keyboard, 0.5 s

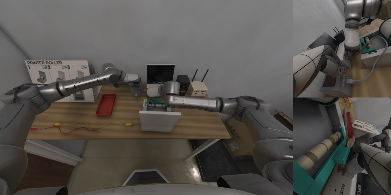R 39 555 518, 3 79 62, -100 4 0, 2, tips 16 38 134, 18 63 136, 7 48 67, -11 47 61. L -61 496 521, 19 98 7, -91 21 -35, 0, tips 18 -46 134, 18 -55 136, 7 -48 68, -11 -47 60. Base. Head -3 48. Camera 1451, 0 75 67, 100 0 0

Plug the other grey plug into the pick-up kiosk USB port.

R> a1 r1 w3 x2 thumb 0 1 -1
